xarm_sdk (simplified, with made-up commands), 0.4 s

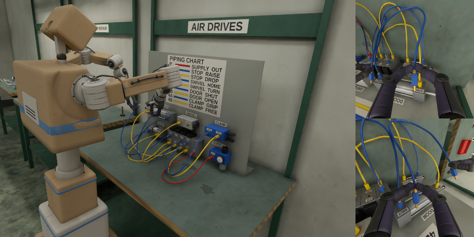R 501 -21 235, 18 56 -81, 1 82 58, 0, tips 0 -9 147, 0 7 148. L 475 133 236, 23 -27 -94, 3 96 -27, 2, tips 0 9 147, 0 -9 148. Base. Camera -341 -999 631, 70 64 -31, 69 -72 6
right.set_servo_cartesian([501.4, -21.5, 235.5, 144.5, 7.9, 173.4])
right.set_gripper_position(0)
right.move_thumb(0.0, -8.8, 147.0)
right.move_index(0.0, 7.3, 147.5)
left.set_servo_cartesian([474.7, 132.7, 236.5, -163.8, 13.1, -178.2])
left.set_gripper_position(14)
left.move_thumb(0.0, 9.4, 147.5)
left.move_index(0.0, -9.2, 147.8)
base.move(0.0, 0.0, 0.0)

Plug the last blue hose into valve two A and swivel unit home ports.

right.set_servo_cartesian([501.3, -17.6, 235.6, 144.7, 7.9, 173.4])
right.move_thumb(0.0, 6.6, 139.8)
right.move_index(0.0, -14.2, 136.3)
left.set_servo_cartesian([474.7, 136.4, 236.1, -163.6, 13.1, -178.1])
left.set_gripper_position(0)
left.move_thumb(0.0, -8.3, 138.7)
left.move_index(0.0, 14.5, 135.4)
base.move(0.0, -14.0, 0.0)
